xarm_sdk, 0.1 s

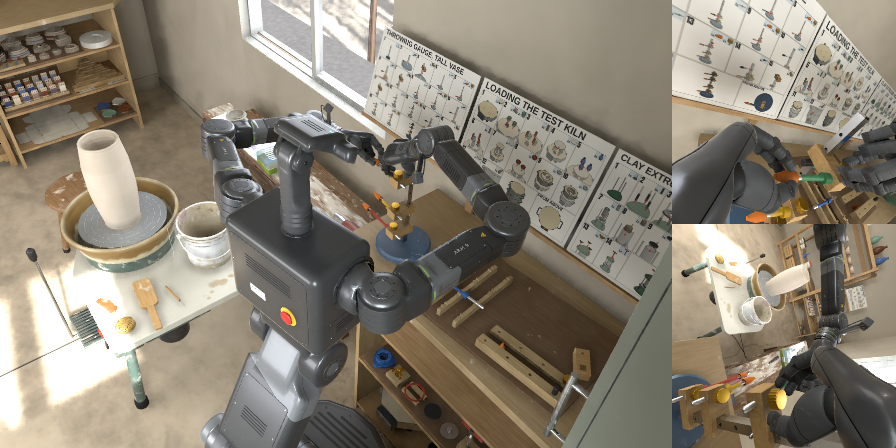R 474 106 313, 42 17 -89, -38 92 -1, 28, tips 15 26 124, 24 70 125, 6 69 126, -10 41 56, -22 41 51. L 502 217 284, -24 -91 -34, -97 26 0, 8, tips 15 -36 125, 24 -58 125, 6 -59 125, -10 -43 56, -22 -42 51. Base. Camera -604 -685 1315, 53 51 -67, 69 -72 0
right.set_servo_cartesian([473.7, 105.7, 312.7, -179.5, 26.8, -157.4])
right.set_gripper_position(245)
right.move_thumb(15.4, 26.4, 124.2)
right.move_index(23.8, 69.6, 125.3)
right.move_middle(5.8, 68.6, 125.7)
right.move_ring(-9.7, 41.5, 56.4)
right.move_little(-21.6, 41.5, 51.3)
left.set_servo_cartesian([501.7, 217.4, 284.1, -179.8, -69.9, -105.1])
left.set_gripper_position(69)
left.move_thumb(14.9, -35.6, 124.5)
left.move_index(23.8, -57.6, 124.8)
left.move_middle(6.1, -59.2, 125.4)
left.move_ring(-10.1, -42.8, 56.0)
left.move_little(-21.9, -41.9, 51.0)
base.move(0.0, 0.0, 0.0)

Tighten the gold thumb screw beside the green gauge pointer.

right.set_servo_cartesian([474.8, 106.4, 312.4, -179.5, 26.7, -133.9])
right.set_gripper_position(250)
right.move_thumb(15.5, 26.2, 124.3)
right.move_index(23.1, 69.1, 125.6)
right.move_middle(5.8, 67.8, 125.6)
right.move_ring(-9.7, 40.5, 62.4)
right.move_little(-21.6, 40.5, 54.3)
left.set_servo_cartesian([501.9, 217.0, 283.9, -179.8, -69.9, -105.1])
left.set_gripper_position(0)
left.move_thumb(15.7, -44.6, 121.6)
left.move_index(22.3, -54.6, 123.8)
left.move_middle(5.9, -53.0, 122.8)
left.move_ring(-10.2, -43.0, 56.4)
left.move_little(-21.5, -42.0, 51.0)
base.move(0.0, -0.1, 0.0)
